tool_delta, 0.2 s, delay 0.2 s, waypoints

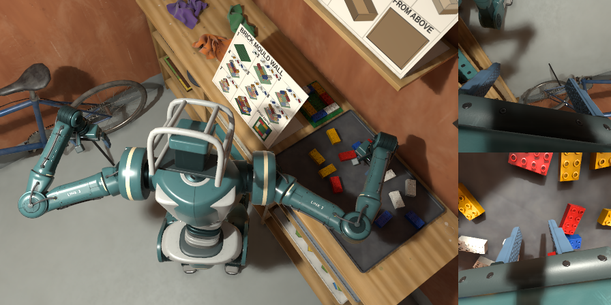R 504 1239 517, -1 100 1, -62 -1 79, 46. L -519 1202 597, 0 100 0, -100 0 4, 110. Base. Camera 1320, 0 91 42, 100 0 0

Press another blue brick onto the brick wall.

R529404498501501502500 L500500500500500500500 B500500500
